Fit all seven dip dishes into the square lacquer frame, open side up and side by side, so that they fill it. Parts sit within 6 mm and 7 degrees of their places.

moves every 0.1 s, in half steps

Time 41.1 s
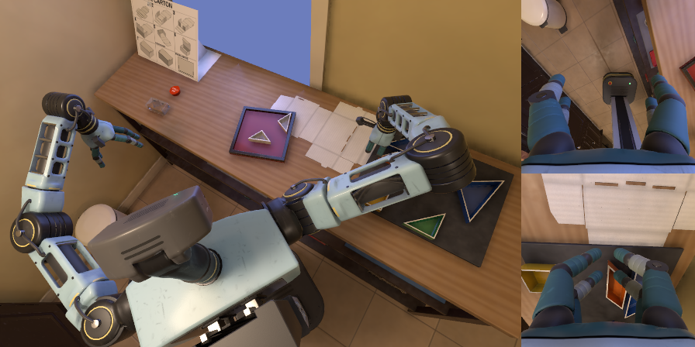C564 R572724364502600503548496588016t519484631i519516631m481516631r481484631e565624300 L361676352501600497588500547112t519566631i519434631m481434631r481566631e350645280

R581508445500508498500
R566510454500506498500
R553510462500506498500
R538510470
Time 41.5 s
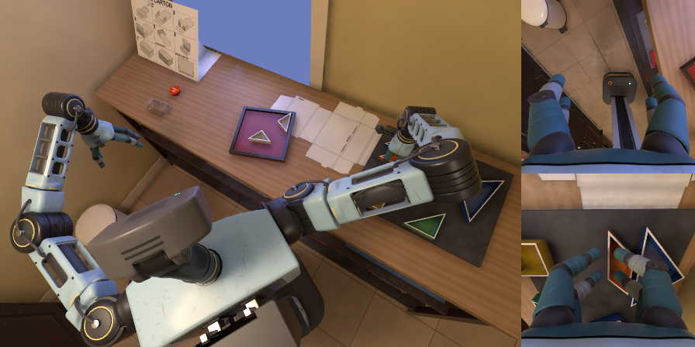C564 R584726355503600503551496586016t519484631i519516631m481516631r481484631e566624295 L361676352501600497588500547112t519566631i519434631m481434631r481566631e350645280

R525510478
R516508485
R507506493500502500500
R503504495
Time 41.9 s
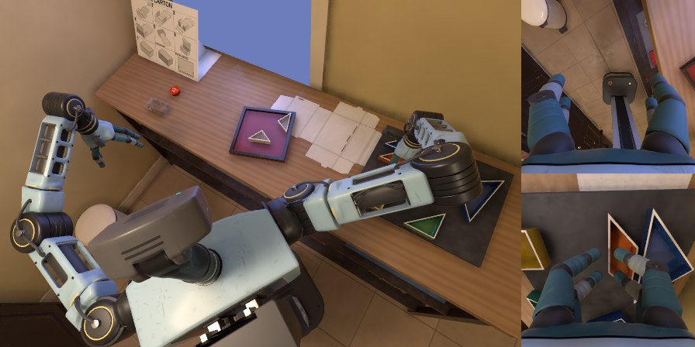C564 R588728353503600503552496585016t519484631i519516631m481516631r481484631e566625295 L361676352501600497588500547112t519566631i519434631m481434631r481566631e350645280

hold
hold
hold
R500506500
R502514500
